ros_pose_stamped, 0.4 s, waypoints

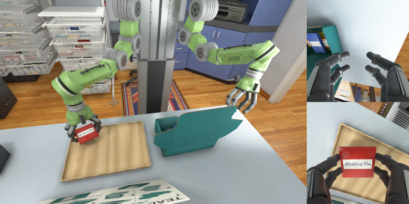R 489 -421 940, 0 0 -100, -45 89 0, 76, tips 19 -46 147, 18 46 146, -18 45 147, -18 -47 146. L 513 266 1030, 25 -20 -95, 4 98 -20, 39, tips 18 27 147, 18 -27 146, -18 -28 146, -18 27 147. Base. Camera 955 -227 1500, -74 16 -65, 17 98 5
right_pose: {position: {x: 0.4887, y: -0.4206, z: 0.9403}, orientation: {x: -0.233, y: 0.973, z: -0.001, w: 0.002}}
right_gripper: {position: 0.0759}
right_thumb: {thumb_x: 0.0186, thumb_y: -0.0463, thumb_z: 0.1467}
right_index: {index_x: 0.0184, index_y: 0.0456, index_z: 0.1464}
right_middle: {middle_x: -0.0184, middle_y: 0.0452, middle_z: 0.1466}
right_ring: {ring_x: -0.0184, ring_y: -0.0466, ring_z: 0.1463}
left_pose: {position: {x: 0.5133, y: 0.2661, z: 1.0304}, orientation: {x: 0.008, y: 0.986, z: -0.102, w: 0.128}}
left_gripper: {position: 0.0386}
left_thumb: {thumb_x: 0.0184, thumb_y: 0.0275, thumb_z: 0.1468}
left_index: {index_x: 0.0184, index_y: -0.0272, index_z: 0.1465}
left_middle: {middle_x: -0.0184, middle_y: -0.0275, middle_z: 0.1465}
left_ring: {ring_x: -0.0184, ring_y: 0.0272, ring_z: 0.1466}
base: {forward: 0.0000, left: 0.0000, turn_left: 0.000}

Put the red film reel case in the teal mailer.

right_pose: {position: {x: 0.5011, y: -0.3740, z: 0.9976}, orientation: {x: -0.211, y: 0.977, z: 0.000, w: 0.001}}
right_gripper: {position: 0.0611}
right_thumb: {thumb_x: 0.0186, thumb_y: -0.0267, thumb_z: 0.1447}
right_index: {index_x: 0.0184, index_y: 0.0121, index_z: 0.1403}
right_middle: {middle_x: -0.0184, middle_y: 0.0124, middle_z: 0.1405}
right_ring: {ring_x: -0.0184, ring_y: -0.0114, ring_z: 0.1403}
left_pose: {position: {x: 0.5134, y: 0.2660, z: 1.0303}, orientation: {x: 0.008, y: 0.986, z: -0.102, w: 0.128}}
left_gripper: {position: 0.0392}
left_thumb: {thumb_x: 0.0184, thumb_y: 0.0276, thumb_z: 0.1468}
left_index: {index_x: 0.0184, index_y: -0.0279, index_z: 0.1464}
left_middle: {middle_x: -0.0184, middle_y: -0.0276, middle_z: 0.1464}
left_ring: {ring_x: -0.0184, ring_y: 0.0279, ring_z: 0.1465}
base: {forward: -0.0001, left: 0.0002, turn_left: 0.000}
